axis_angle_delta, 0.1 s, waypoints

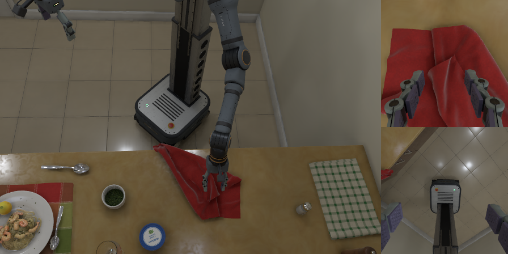R 608 27 526, 0 0 -100, 0 -100 0, 106. L 520 667 87, 33 33 -89, 71 -71 0, 56. Camera 918 759 1295, -39 -24 -89, -66 75 8

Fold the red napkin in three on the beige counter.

right position: 0.0 0.0 0.1; gripper: 10.6
left position: 0.1 0.1 -0.5; rotation: 0.27 -0.80 0.54 0.3; gripper: 5.2
